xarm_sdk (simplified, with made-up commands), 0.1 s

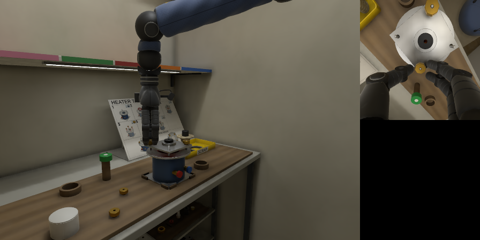R 923 -153 159, 0 0 -100, -78 62 0, 28, tips 0 -26 176, 15 24 178, -15 24 178. Base. Camera 369 310 344, 66 -73 -17, -74 -67 1
arm.set_servo_cartesian([922.6, -153.3, 158.7, -180.0, 0.4, -128.4])
arm.set_gripper_position(154)
arm.move_thumb(0.0, -25.9, 176.4)
arm.move_index(15.2, 24.1, 177.7)
arm.move_middle(-15.2, 24.5, 177.8)
base.move(0.0, 0.0, 0.0)

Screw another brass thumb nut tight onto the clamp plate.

arm.set_servo_cartesian([922.8, -153.0, 159.2, -179.5, 0.4, -103.4])
arm.move_thumb(0.0, -26.2, 176.3)
arm.move_index(15.2, 23.6, 177.5)
arm.move_middle(-15.2, 25.1, 177.9)
